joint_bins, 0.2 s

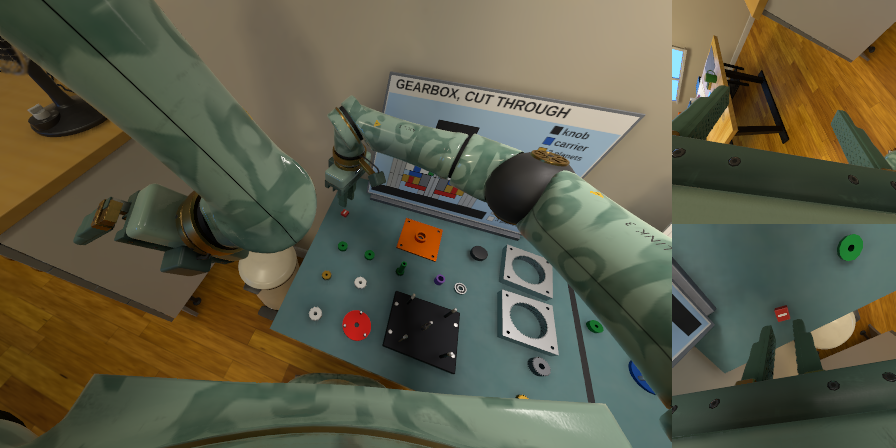R joints 83 4 -85 61 -138 103 150, 556 -3 844, -1 1 -100, -82 57 1, 20. L joints 152 -1 -134 138 156 -105 139, 291 243 1047, 3 85 -53, 20 -52 -83, 110. Torso joints 289. Base. Camera 157 4 1312, 56 3 -83, 5 -100 0

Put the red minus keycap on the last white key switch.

128 126 129 123 129 127 126 47 128 128 128 128 127 128 128 255 128 128 128 128
